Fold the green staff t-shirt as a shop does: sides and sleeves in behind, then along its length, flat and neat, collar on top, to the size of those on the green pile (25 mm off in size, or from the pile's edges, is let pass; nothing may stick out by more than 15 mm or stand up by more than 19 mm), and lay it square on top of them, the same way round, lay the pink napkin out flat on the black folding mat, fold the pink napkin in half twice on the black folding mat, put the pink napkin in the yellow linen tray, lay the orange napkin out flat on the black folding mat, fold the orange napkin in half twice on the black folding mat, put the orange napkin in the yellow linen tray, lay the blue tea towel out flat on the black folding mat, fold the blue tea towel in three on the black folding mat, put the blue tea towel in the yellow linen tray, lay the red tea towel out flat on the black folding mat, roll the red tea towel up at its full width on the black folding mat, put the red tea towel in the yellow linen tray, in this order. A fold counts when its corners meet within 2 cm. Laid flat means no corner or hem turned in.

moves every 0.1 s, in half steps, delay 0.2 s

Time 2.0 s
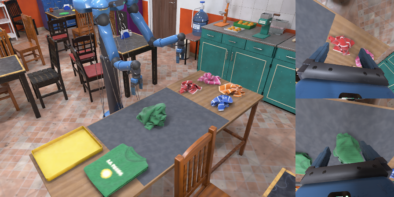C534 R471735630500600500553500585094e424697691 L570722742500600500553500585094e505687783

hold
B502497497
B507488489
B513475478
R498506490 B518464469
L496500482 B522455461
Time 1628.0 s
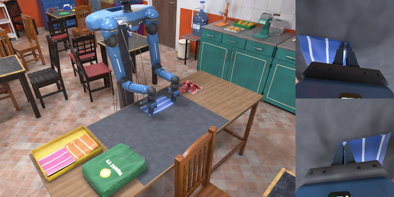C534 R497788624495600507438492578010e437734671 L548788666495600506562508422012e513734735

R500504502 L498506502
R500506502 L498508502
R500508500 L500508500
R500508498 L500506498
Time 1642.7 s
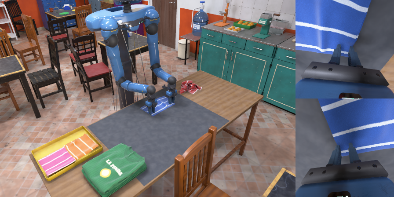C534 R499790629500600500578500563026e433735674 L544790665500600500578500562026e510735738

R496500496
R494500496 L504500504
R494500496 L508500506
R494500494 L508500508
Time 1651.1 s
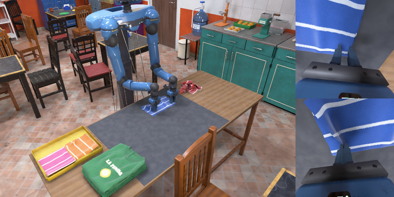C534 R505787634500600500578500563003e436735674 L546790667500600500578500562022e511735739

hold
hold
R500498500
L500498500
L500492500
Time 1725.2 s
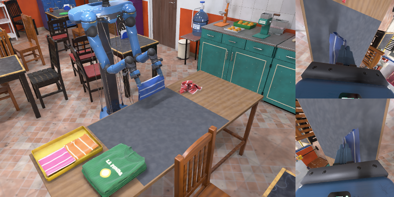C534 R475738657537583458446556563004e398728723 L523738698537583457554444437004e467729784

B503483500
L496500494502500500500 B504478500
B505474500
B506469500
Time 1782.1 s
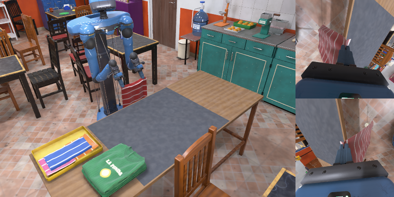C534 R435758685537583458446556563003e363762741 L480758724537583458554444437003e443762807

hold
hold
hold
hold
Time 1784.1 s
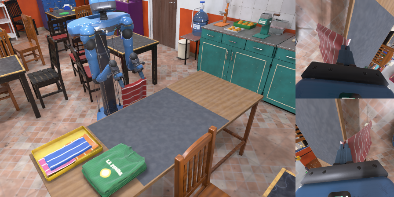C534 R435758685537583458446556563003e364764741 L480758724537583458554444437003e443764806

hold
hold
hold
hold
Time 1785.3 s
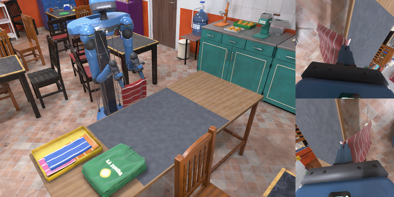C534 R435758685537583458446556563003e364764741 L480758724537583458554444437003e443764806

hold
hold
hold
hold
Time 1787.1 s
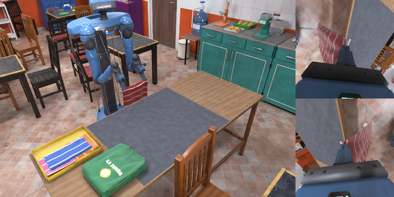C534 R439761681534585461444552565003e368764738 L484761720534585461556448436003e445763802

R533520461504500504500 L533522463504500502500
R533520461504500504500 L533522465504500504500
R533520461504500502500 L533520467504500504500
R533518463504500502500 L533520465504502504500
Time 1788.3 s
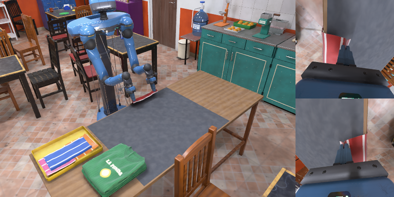C534 R461776654524593472439537570003e390756718 L507776694524593472561463430003e459755777

R512506486506500506500 L512506486506500504500
R506502494504500504500 L504502496504500502500
hold
hold
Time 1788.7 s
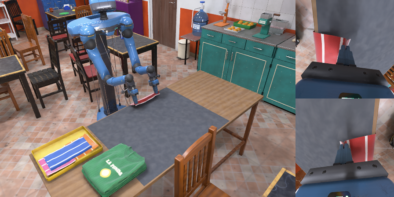C534 R465778650520595476438531572003e396751713 L511778689521595476562469428003e464750770

hold
hold
hold
hold
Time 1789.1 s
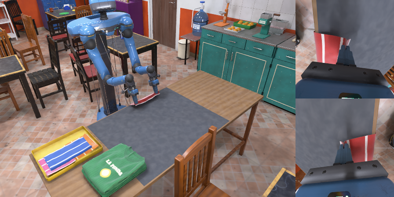C534 R465778650520595476438531572003e396751712 L511778690521595476562469428003e464750770

hold
hold
hold
L500500500
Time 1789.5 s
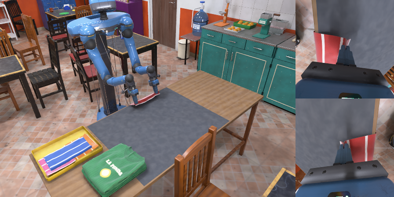C534 R465778650520595476438531572003e396751712 L511778690520595476562469428003e464750770

hold
hold
hold
hold
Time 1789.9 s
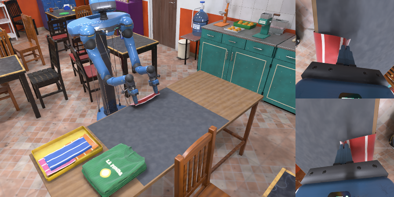C534 R465778650520595476438531572003e396751712 L511778690520595476562469428003e464750770

hold
hold
hold
hold
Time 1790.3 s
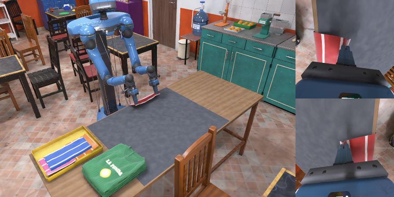C534 R465778650520595476438531572003e396751712 L511778690520595476562469428003e464750770

hold
hold
hold
hold
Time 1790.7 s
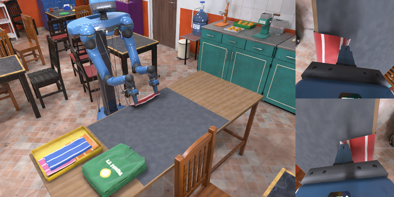C534 R465778650520595476438531572003e396751712 L511778690520595476562469428003e464750770

hold
B501500500
B503500500
B506500500
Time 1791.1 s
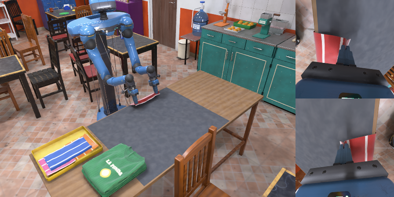C534 R465778650520595476438531572003e396751712 L511778690521595476562469428003e464750770

B509500500
B513500500
B516500500
B518500500
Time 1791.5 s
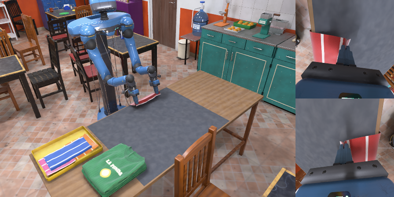C534 R467778648521595476438532572003e398751710 L513778687521595476562469428003e466750768

B520500500
B523500500
B526500500
B528500500
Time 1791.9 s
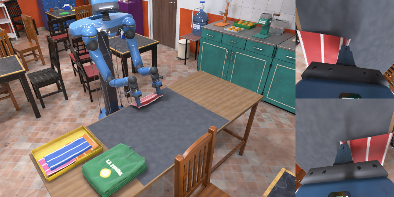C534 R473778641520595476438531572003e403751705 L518778681521595476562469428003e471750762

B530500500
B532500500
B533499500
B534499500
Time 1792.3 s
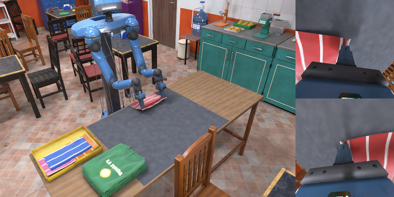C534 R481778632520595476438531572003e411751695 L527778671520595476562469428003e479750753

B534500500
B535500500
B536500500
R500500500 B536500500
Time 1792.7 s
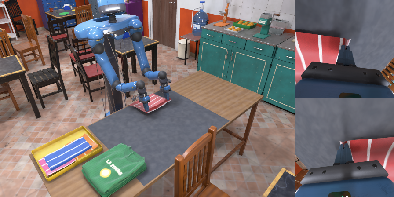C534 R491778620520595476438531572003e421751684 L536778660520595477562469428003e488750742

B535500500
B534500500
B533500500
B533499500
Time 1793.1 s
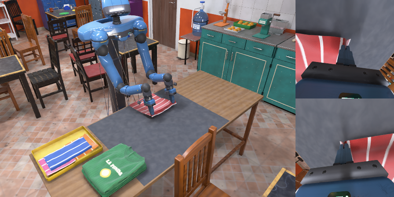C534 R502778608520595476438531572003e431751672 L547778648520595476562469428003e499750730

B532499500
B529500500
B527500500
B525500500
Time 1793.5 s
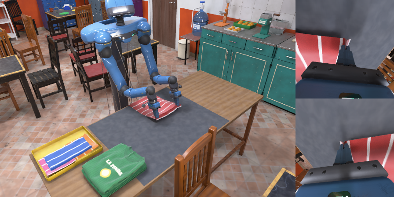C534 R511778597520595476438531572003e441751661 L556778637520595476562469428003e508750719

B523500500
B521500500
B518500500
B515500500
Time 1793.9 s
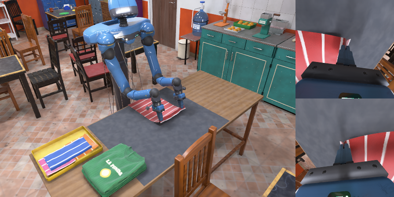C534 R518778589520595476438531572003e448751652 L563778629520595476562469428003e516750710

B512500500
B509500500
B505500500
hold
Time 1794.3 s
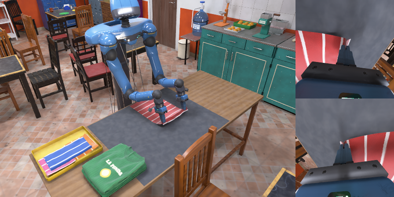C534 R522778584520595476438531572003e453751647 L568778624520595477562469428003e520750705

hold
R500510500506500506500 L500510498506500506500
R504522498514500512500 L502522494514500512500
R506532494518500514500 L508532492516500514500
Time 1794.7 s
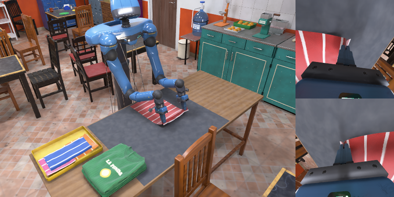C534 R522778584520595477438531572003e454751646 L568779623520595477562470428003e521750704

R506538492516500514500 L508536492516500512500
R506532494514500512500 L506530494514500512500
R504522498512500510500 L502520498512500510500
R500516500512500510500 L500514502512500510500
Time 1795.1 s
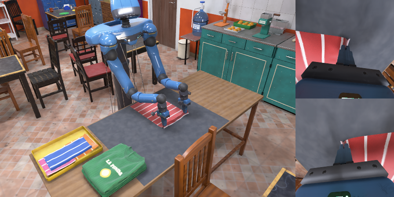C534 R524786582509599489435515575003e458746641 L569786622510599489565485425003e525745698

R498514500512500510500 L500512502512500510500
R500512500508500506500 L500512500508500508500
R500510500506500504500 L500510498506500504500
R500506500504500504500 L500508498504500504500
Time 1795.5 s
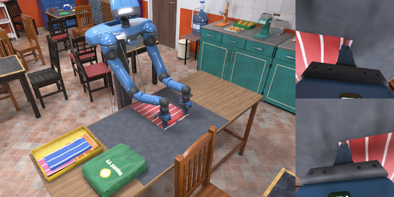C534 R524790582502600497435503576003e463741637 L570789622503600497566496425003e529739693

R500504500504500504515 L500508500504500504514
R500504500502500502506 L500508502502500502507
R500504500
hold
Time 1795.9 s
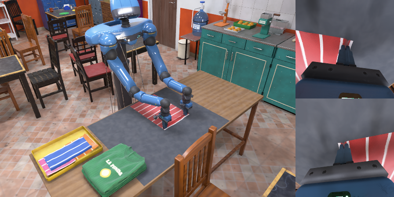C534 R524791582500600500435500576003e465738635 L570790621500600501566500425003e531736691

hold
hold
L500504500500500500497
hold
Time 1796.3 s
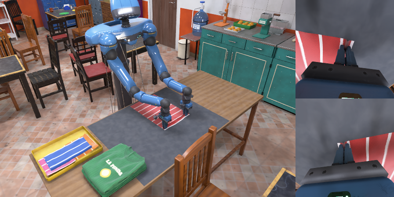C534 R524791582500600500435500576007e465738635 L570791622500600500566500425009e530736691

L500504500500500500506
hold
hold
hold
R500504500500500500507 L500504500500500502507
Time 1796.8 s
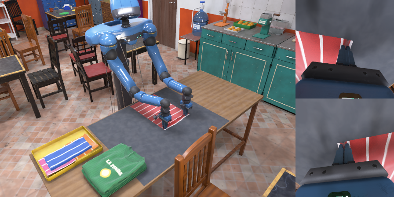C534 R524791582500600500435500576007e465738635 L570791621500600500566500425008e530736691

R502504498 L500504498
R504504496502500500514 L504504496500500500506
R504504494 L506504494
R504504494500500500506 L506504492500500500507
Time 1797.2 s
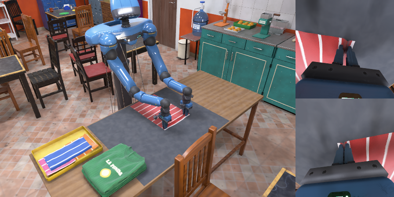C534 R524791582500600500435500576009e465738635 L570791621500600500566500425015e531736691

R506504494 L506504494
R506504494500500500507 L504504494500500500506
R504504494 L504506494
R504504494500500500507 L506506494500500500507
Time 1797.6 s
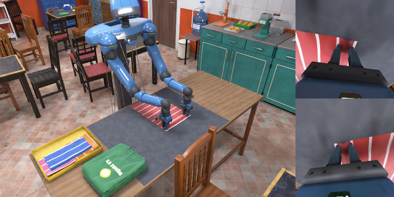C534 R525791581500600501435499576027e466737634 L571791620500600500566500425028e531734689

R506504494 L506506494
R506504494 L506506494
R506504494 L506506494
R504504494 L506504494
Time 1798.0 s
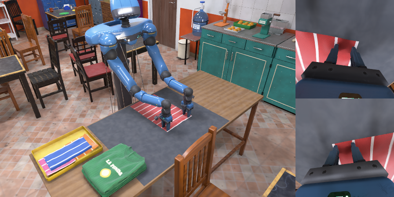C534 R526791580500600501435499576040e467735633 L572791619500600500566500425040e532733688

R504504496
R502502498 L504502498
R502490500 L502490500
R502476500 L502476500
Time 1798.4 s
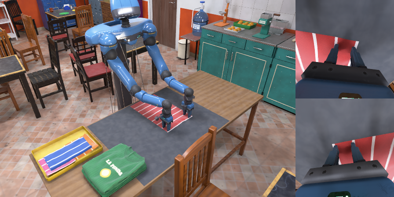C534 R527791579500600501435500576040e467734632 L572791618500600500566500425040e533731687

R502466500 L500466500
R500466502 L500466500
R500478502 L498480500
hold
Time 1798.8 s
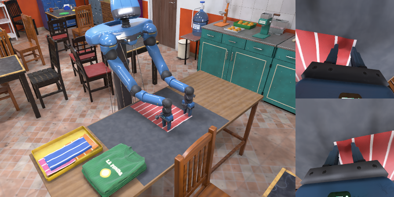C534 R527786579500600501435499576041e468734632 L573786618500600500566500425040e533731687

hold
hold
hold
R500500500
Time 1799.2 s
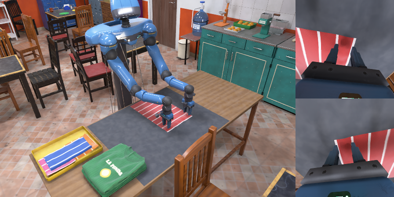C534 R527784579500600501435499576041e468734632 L573784618500600500566500425040e533731687

R504502510500500500503 L492502500500500500504
R512506530 L478508500
R517512544500500500508 L466512499500500500508
R517514546 L462516499
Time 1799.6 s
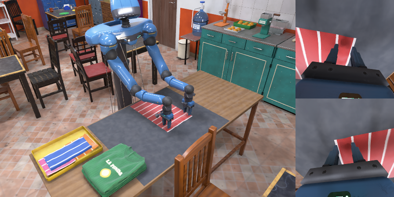C534 R528784579500600501435499576041e468734632 L572784618500600500566500425040e533731687

R511518536 L470518500
R506518516 L488516498
R502518502 L498516498
R500516500 L500518498
